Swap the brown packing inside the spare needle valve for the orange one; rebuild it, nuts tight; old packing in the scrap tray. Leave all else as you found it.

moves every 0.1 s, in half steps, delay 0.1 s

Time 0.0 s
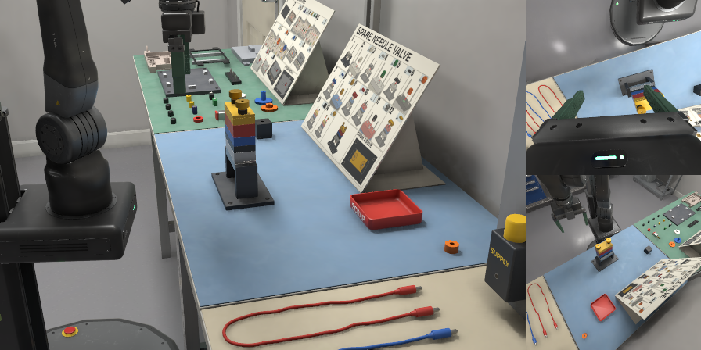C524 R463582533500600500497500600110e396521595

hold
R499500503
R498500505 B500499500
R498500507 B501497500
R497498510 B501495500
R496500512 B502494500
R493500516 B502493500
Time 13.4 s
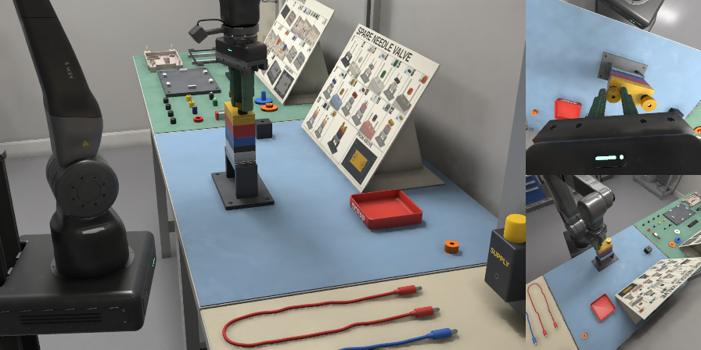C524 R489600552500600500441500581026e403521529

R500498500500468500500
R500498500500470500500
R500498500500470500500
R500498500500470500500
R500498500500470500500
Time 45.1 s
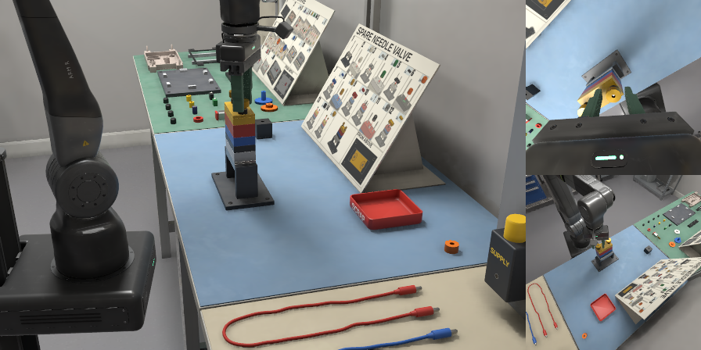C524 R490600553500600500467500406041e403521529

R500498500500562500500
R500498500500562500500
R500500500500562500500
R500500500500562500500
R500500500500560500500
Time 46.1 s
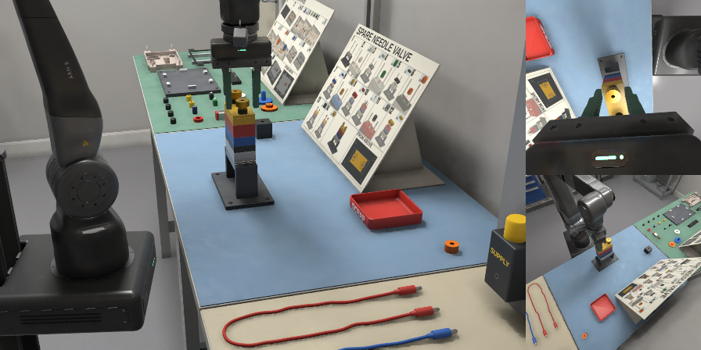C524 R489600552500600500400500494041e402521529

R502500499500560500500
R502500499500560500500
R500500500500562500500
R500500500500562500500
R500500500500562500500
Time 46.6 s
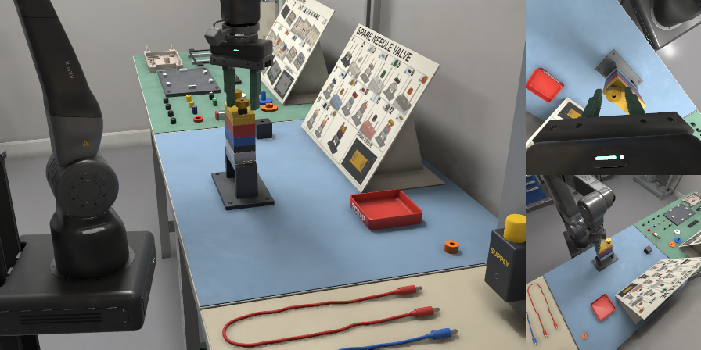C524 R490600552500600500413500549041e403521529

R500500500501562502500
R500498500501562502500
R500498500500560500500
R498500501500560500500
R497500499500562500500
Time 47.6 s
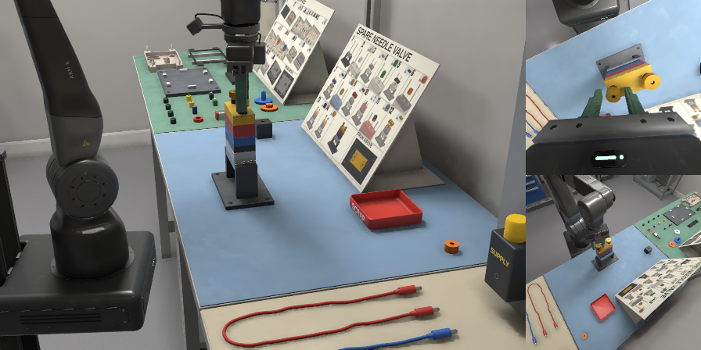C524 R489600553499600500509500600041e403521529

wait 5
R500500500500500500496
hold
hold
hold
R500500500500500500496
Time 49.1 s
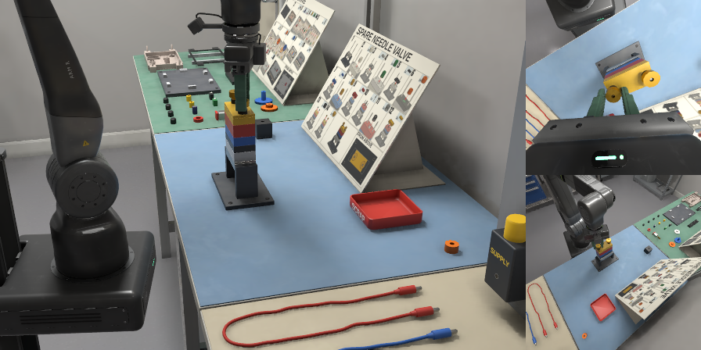C524 R489600553499600500513500599027e403521529

R500498500500500500496
hold
R500498500500500500496
hold
hold
R500498500500500500505
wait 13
R500498500500490500500
R500498500500460500500
R498498501500434500500
R498498501500422500500
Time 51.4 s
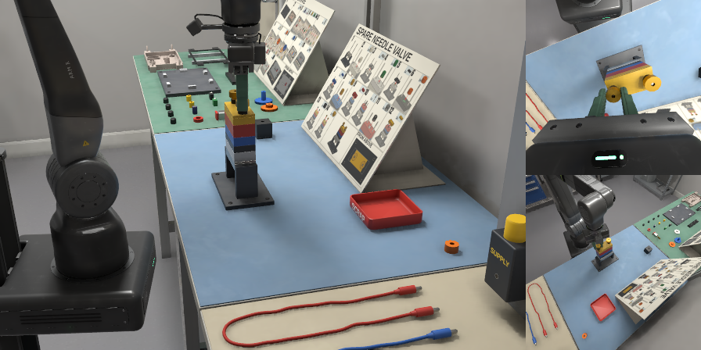C524 R489600553499600500493500600026e403521529

R498498501500420500500
R500498500500420500500
R499498498500422500500
R499498498502422499500
R499498498500420500500
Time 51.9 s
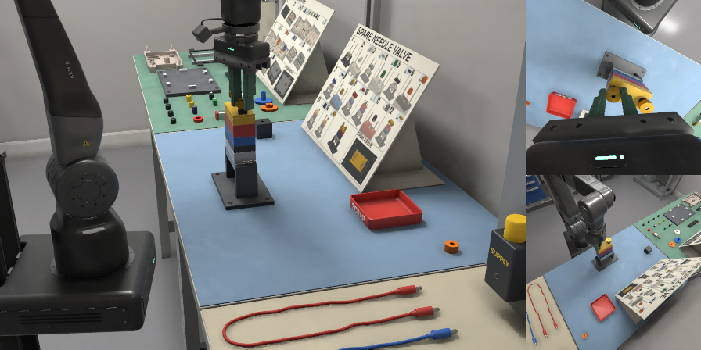C524 R489600552499600500427500569026e403521529

R500498500500420500500
R500498500500420500500
R500498500500420500500
R500498500500420500500
R499498498500420500500
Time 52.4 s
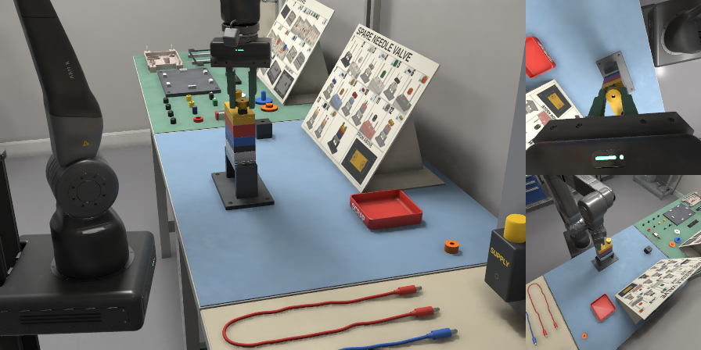C524 R489600552500600500400500501026e403521529

R499498498500422500500
R499498498500422500500
R500498500500420500500
R500498500500420500500
R500498500500420500500
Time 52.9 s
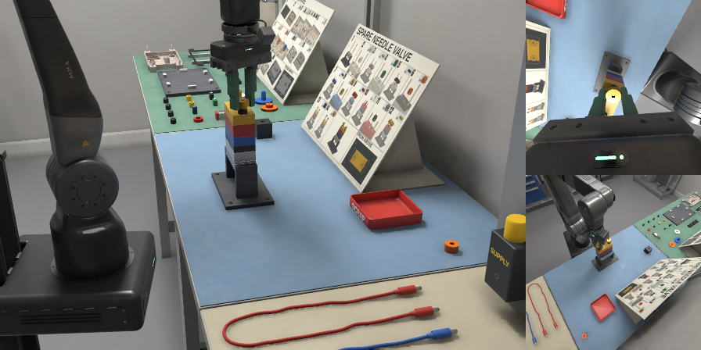C524 R490600552500600499426500432026e403521529

R500498500500420500500
R500498500500420500500
R500498500500432500500
R500498500500462500500
R500498500500488500500
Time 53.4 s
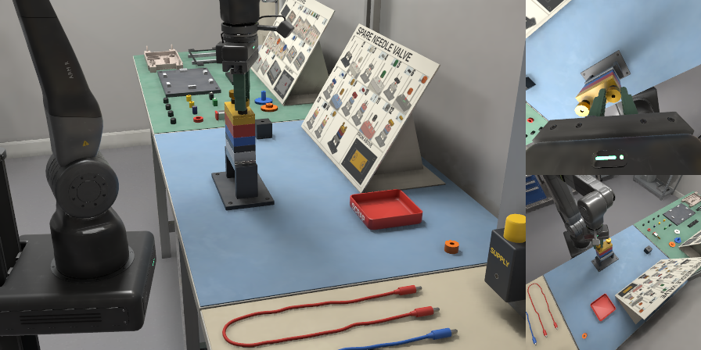C524 R490600553500600500485500401026e402521529

R500498500500498500500
hold
R500500500
R500498500
hold
R500500500
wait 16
R500500500500500500515
hold
hold
hold
hold
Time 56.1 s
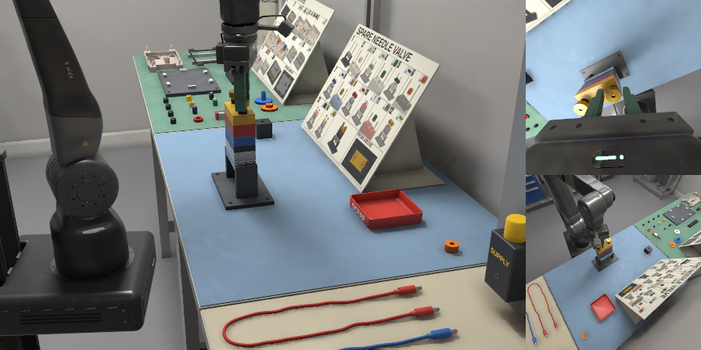C524 R490600553500600500487500401041e402521529

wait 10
R500498500
hold
hold
hold
hold
hold
R500500500500514500500
R500500500500538500500
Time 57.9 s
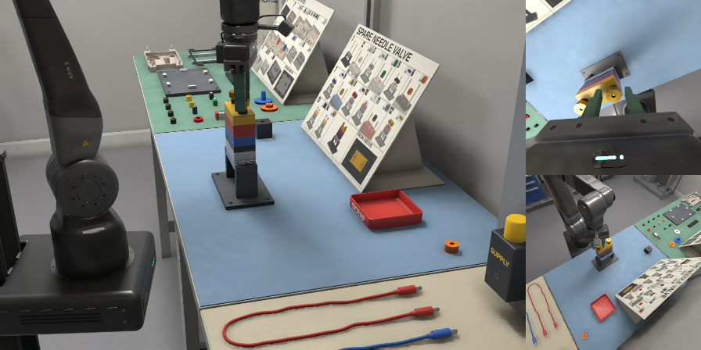C524 R490600553500600500486500401041e402521529

R500498500500556500500
R499498498500562500500
R499500498500562500500
R499500498500562500500
R500500500500562500500
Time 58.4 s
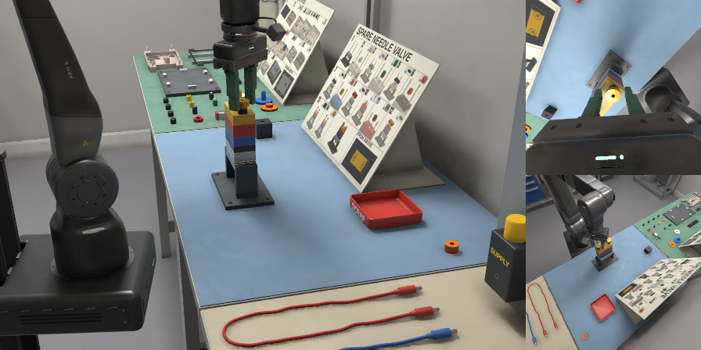C524 R489600552500600500438500422041e402521529

R500500500500560500500
R500500500500560500500
R500500500500562500500
R500500500500562500500
R500500500500562500500
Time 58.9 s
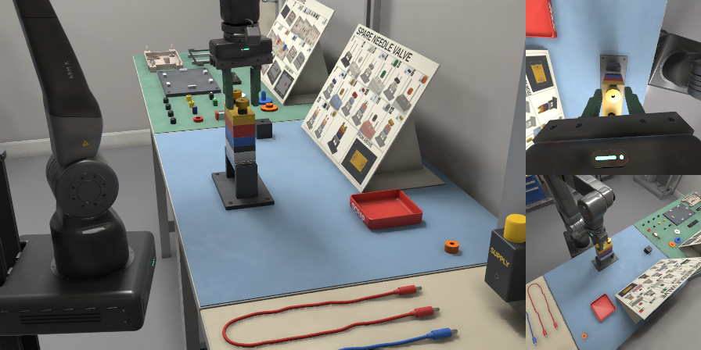C524 R489600552500600500405500469041e402521529

R500500500500562500500
R500500500500560500500
R500500500500560500500
R500500500500562500500
R500500500500562500500
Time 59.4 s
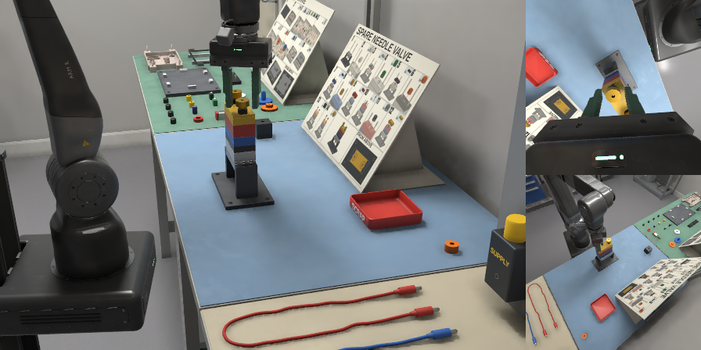C524 R489600552500600500403500526041e403521529

R500500500500562500500
R500498500500562500500
R500498500501560502500
R500500500501560502500
R500500500500562500500
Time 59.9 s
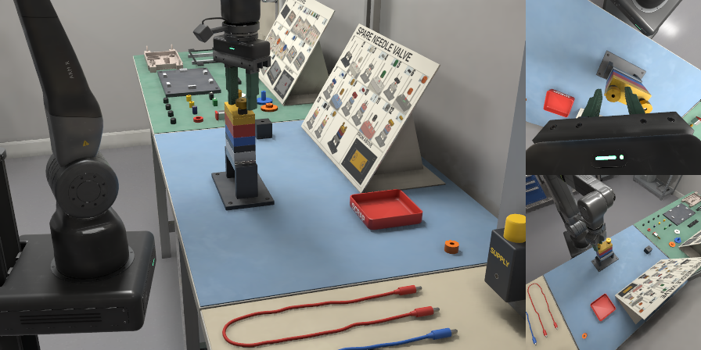C524 R489600553499600500433499575041e403521529

R500500500500562500500
R499500498500562500500
R499500498500562500500
R500500500500560500500
R500500500500560500500
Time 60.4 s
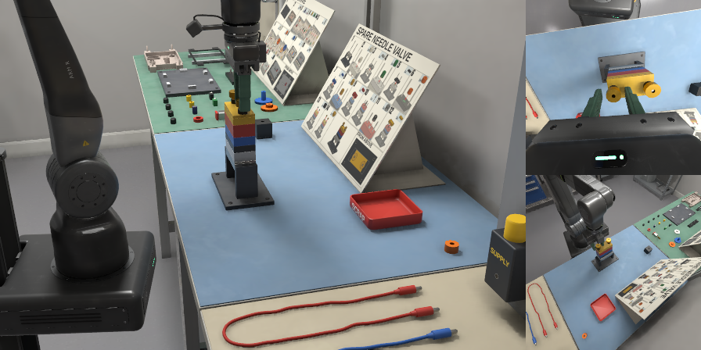C524 R489600552499600500486499599041e403521529

R500500500500548500500
R498500501500524500500
hold
hold
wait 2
R502498499
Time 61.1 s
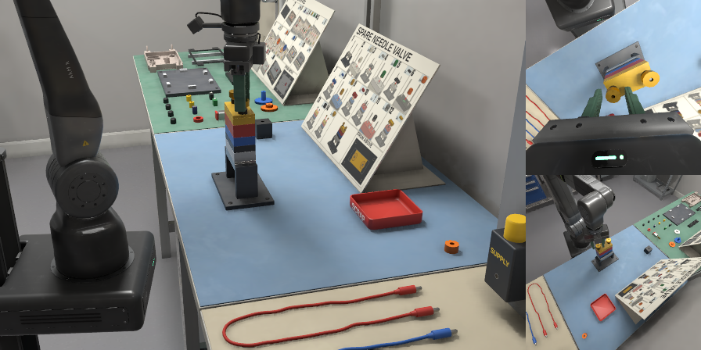C524 R489600553499600501513500599041e403521529

hold
R500500500
hold
hold
R500500500500500500496
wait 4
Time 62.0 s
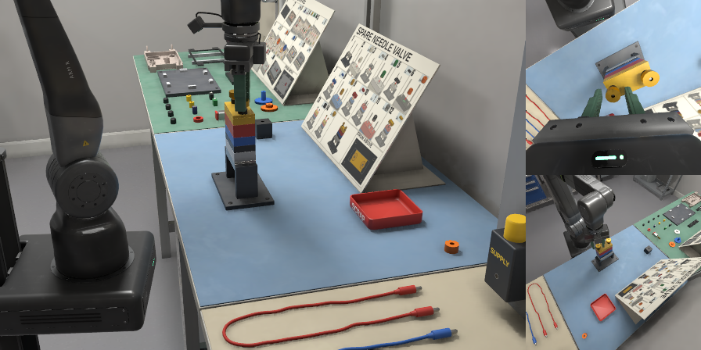C524 R489600553499600501513500599041e403521529

R499500498500500500496
hold
R500500500500500500496
hold
R500498500500500500496
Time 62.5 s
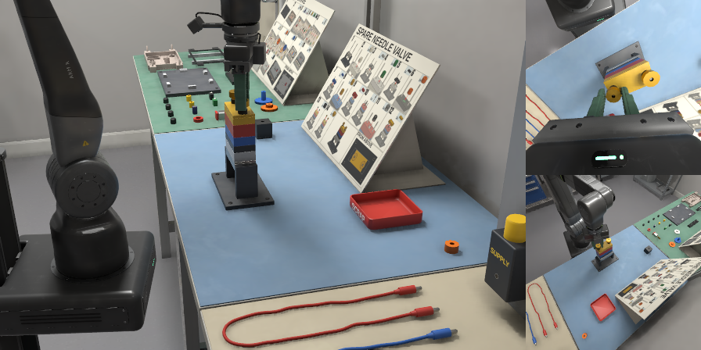C524 R489600553499600501513500599029e403521529

hold
R500498500500500500496
hold
R500498500500500500496
hold
hold
R500498500500500500505
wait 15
R500498500500484500500
R500498500500458500500
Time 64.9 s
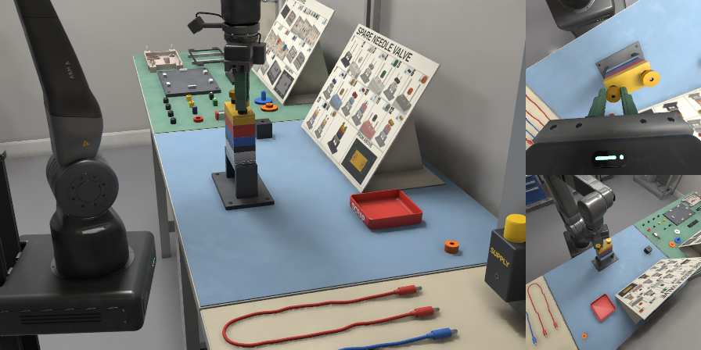C524 R489600553499600500512500599026e403521529

R500498500500440500500
R500498500500448500500
R500498500500474500500
hold
hold
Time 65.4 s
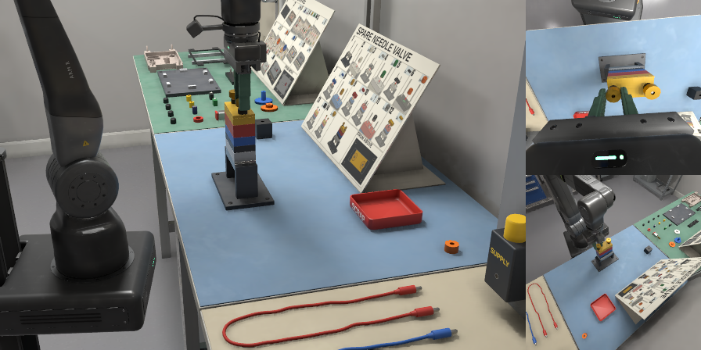C524 R489600553499600500475500597026e403521529

R500500500
hold
R500498500
hold
R500500500
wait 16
R500500500500500500515
hold
hold
hold
hold
hold
hold
hold
hold
hold
hold
hold
hold
hold
R500500500500500500496
hold
hold
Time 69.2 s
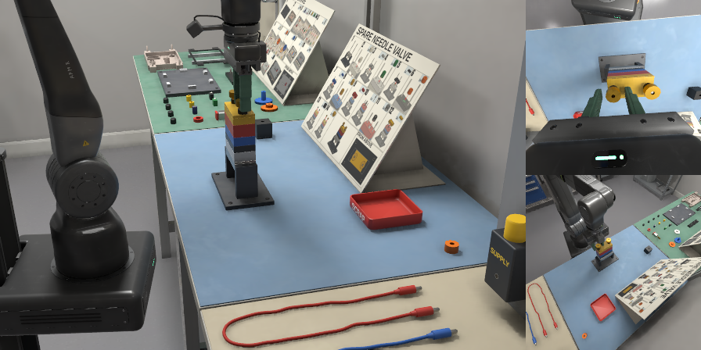C524 R489600553499600500475500597041e403521529

R500500500500500500496
hold
R499498498500500500496
hold
R500500500500500500496
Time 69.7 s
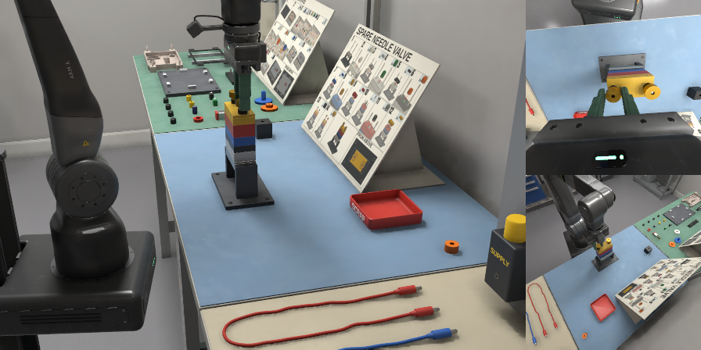C524 R489600553499600500475500597029e403521529

hold
R502500499500500500496
hold
R502500499500500500496
R500500500
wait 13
R500500500500496500500
R500500500500484500500
R500500500500474500500
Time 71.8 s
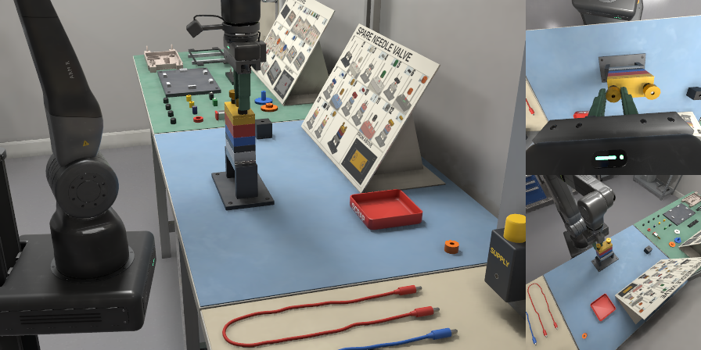C524 R489600552499600500474500597026e403521529

R500500500500470500505
R500500500500468500500
R500500500500468500500
R500500500500470500500
R500500500500470500500
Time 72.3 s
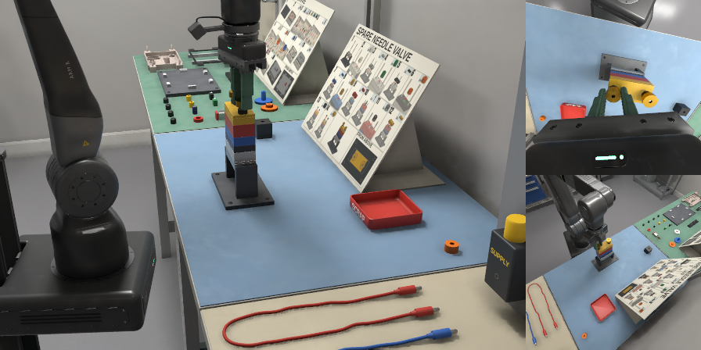C524 R489600552499600500449500586026e403521529

R500500500500470500500
R500500500502470499500
R500500500502468499500
R500500500501468502500
R500500500501470502500
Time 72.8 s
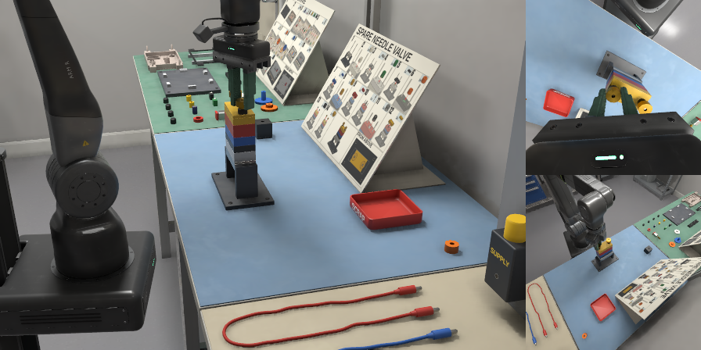C524 R489600552500600500427500568026e403521529

R500500500500470500500
R500500500500470500500
R500500500500470500500
R500500500500470500500
R500500500500468500500
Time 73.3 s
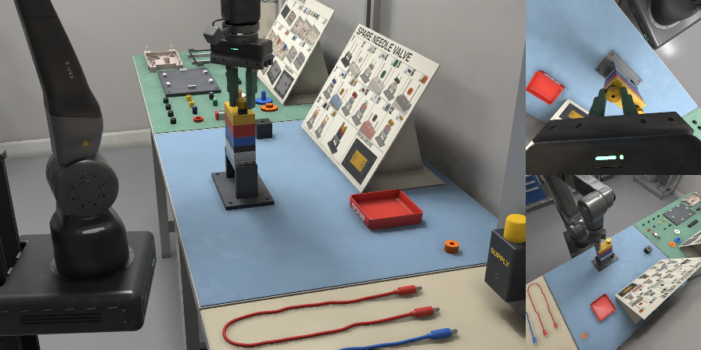C524 R489600552499600500410499544026e403521529

R500500500500472500500
hold
R500500500500496500500
hold
hold
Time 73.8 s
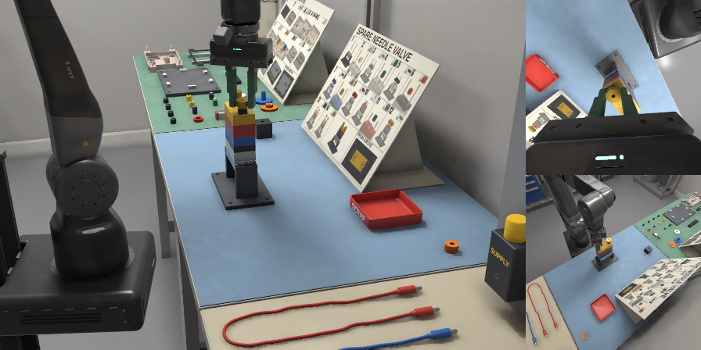C524 R489600552499600500404499527026e403521529

R500500500500490500500
R500500500502462499500
R500500500503436501500
R500500500501424502500
R500500500500422500500
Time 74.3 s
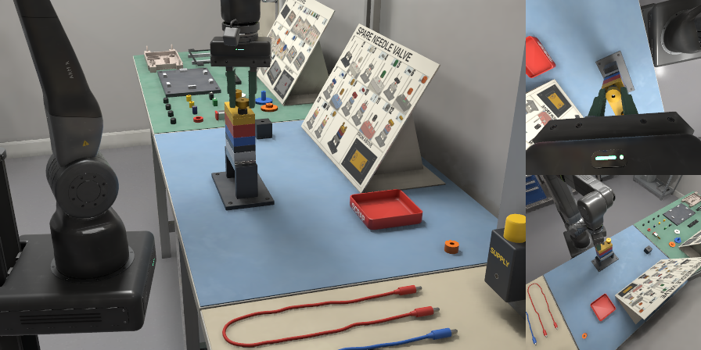C524 R489600552499600500400499501026e403521529

R500500500500422500500
R500500500500424500500
R500500500500424500500
R500500500500422500500
R500500500501422502500
